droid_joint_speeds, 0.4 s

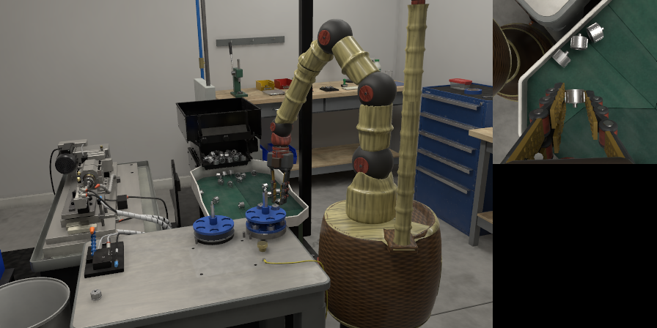R joints 44 -1 36 114 16 37 -125, 342 -236 16, 5 17 -98, 93 -36 -1, 26. Torso joints 158. Base. Camera 275 1406 690, 11 -95 -31, -99 -10 -4

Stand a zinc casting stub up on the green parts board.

[-0.74, 0.05, -0.05, -0.04, -1.14, -0.17, 1.68, 1.00, 0.000, 0.000, 0.000, 0.000]
